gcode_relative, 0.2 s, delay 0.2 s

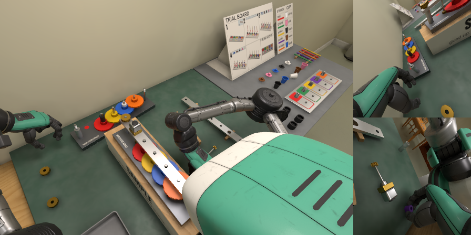R 338 -69 18, -14 25 -96, -88 -47 0, 10, tips 15 33 124, 24 60 126, 6 57 125, -10 40 59, -21 39 53. L 708 249 69, 0 0 -100, -25 97 0, 33, tips 15 -22 125, 24 -70 125, 7 -71 126, -10 -40 66, -21 -39 59. Base. Camera 201 189 621, 48 -46 -75, -62 -78 8

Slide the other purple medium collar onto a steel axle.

T1 G91 G1 X1.2 Y-1.6 Z6.6 A0.0 B0.0 C0.0 S0.0
T1 M100 (ring) 0.1 1.0 -0.1
T2 G91 G1 X0.0 Y0.0 Z0.0 A0.0 B0.0 C0.0 S33.1
